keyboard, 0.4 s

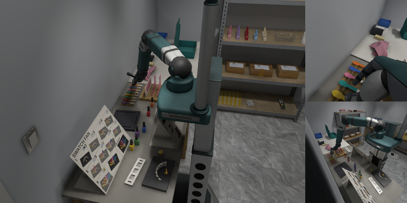R -193 1102 1662, -48 87 -2, 17 12 98, 11, tips 15 28 125, 15 65 125, 6 44 75. Base. Camera 1193, -2 60 80, 100 3 0

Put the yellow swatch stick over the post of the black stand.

> a3 f10 s1 i2 q1 j1 x1
